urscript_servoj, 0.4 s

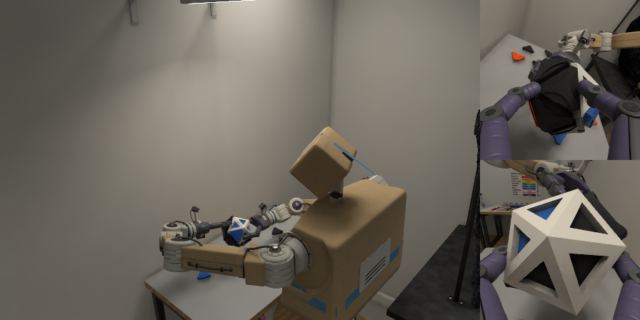R joints 46 29 -57 85 -26 28 135, 457 14 159, 15 99 4, 99 -16 1, 87, tips 0 -52 145, 0 51 146. L joints 90 30 -113 66 11 60 -157, 488 56 202, -13 -97 -22, -88 1 47, 42, tips 0 28 146, 0 -31 146. Torso joints 467. Base. Camera -529 935 1020, 67 -64 -38, -71 -70 -5
servoj([0.8083, 0.5008, -0.9878, 1.4910, -0.4495, 0.4865, 2.3635]) # right
rq_move(80) # right
set_thumb([0.000, -0.052, 0.145]) # right
set_index([0.000, 0.051, 0.146]) # right
servoj([1.5767, 0.5294, -1.9766, 1.1558, 0.1930, 1.0512, -2.7427]) # left
rq_move(169) # left
set_thumb([0.000, 0.028, 0.146]) # left
set_index([0.000, -0.031, 0.146]) # left
set_torso([0.467])
set_base([0.000, 0.000, 0.0000])

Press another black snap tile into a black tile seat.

servoj([0.8142, 0.4945, -0.9879, 1.4874, -0.4480, 0.4868, 2.3634]) # right
rq_move(109) # right
set_thumb([0.000, -0.022, 0.144]) # right
set_index([0.000, 0.002, 0.135]) # right
servoj([1.5822, 0.5297, -1.9731, 1.1468, 0.1887, 1.0672, -2.7339]) # left
rq_move(200) # left
set_thumb([0.000, 0.020, 0.144]) # left
set_index([0.000, -0.018, 0.144]) # left
set_base([0.000, 0.000, 0.0001])
